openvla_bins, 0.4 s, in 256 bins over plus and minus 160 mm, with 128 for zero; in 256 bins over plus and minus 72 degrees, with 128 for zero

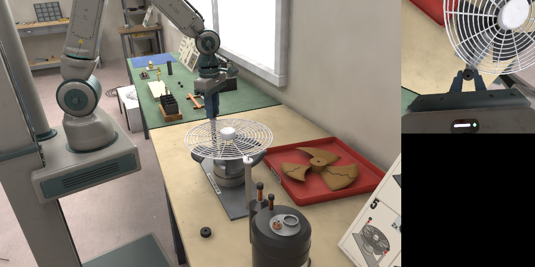R 39 -67 1000, 9 89 44, -58 40 -71, 24. Camera 560, -8 -89 -44

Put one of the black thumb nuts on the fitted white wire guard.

128 128 128 136 204 165 33
